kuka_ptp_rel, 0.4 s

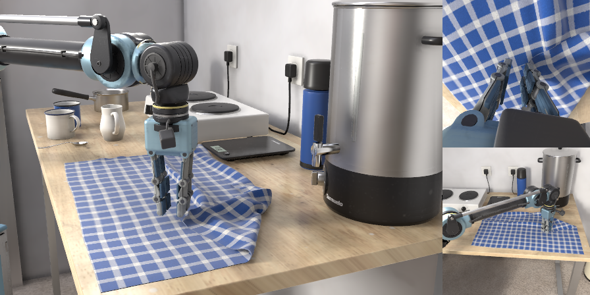R joints 10 43 90 0 89 -109, 1131 -147 920, 0 1 -100, 99 17 0, 24. Camera 1556 -955 1273, -36 89 -26, 93 38 0

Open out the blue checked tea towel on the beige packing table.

PTP_REL {A1 0.05, A2 -0.41, A3 -1.37, A4 0.00, A5 0.00, A6 -0.05}
